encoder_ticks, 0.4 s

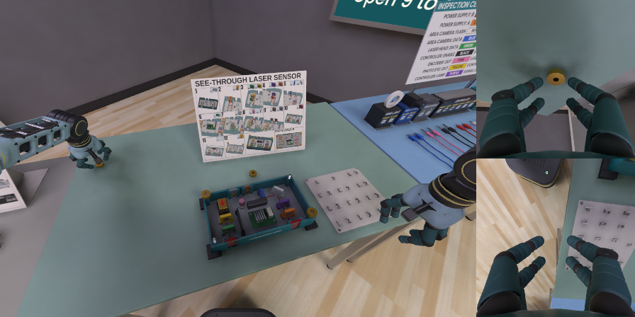R joints 121 105 -118 132 86 -97 7, 319 -383 116, 0 1 -100, 92 38 0, 33, tips 19 -24 131, 19 25 131, -19 24 131, -19 -25 131. L joints 93 50 -122 51 90 -54 -33, 611 539 32, 26 31 -92, -77 64 0, 35, tips 19 25 131, 19 -26 131, -19 -26 131, -19 26 131. Torso joints 699. Base. Head 0 47. Camera 133 0 549, 68 0 -73, 0 -100 0
3429,3237,704,3552,3029,950,2126,33,19,-24,131,19,25,131,-19,24,131,-19,-25,131,3112,2612,659,2628,3075,1432,1673,35,19,25,131,19,-26,131,-19,-26,131,-19,26,131,699,0,0,2048,2049,2582

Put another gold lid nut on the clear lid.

3429,3237,704,3552,3029,949,2126,33,18,-25,131,19,25,131,-19,24,132,-19,-25,131,3096,2604,658,2614,3080,1445,1673,25,19,19,131,19,-19,130,-19,-18,130,-19,17,130,699,0,0,2048,2050,2583
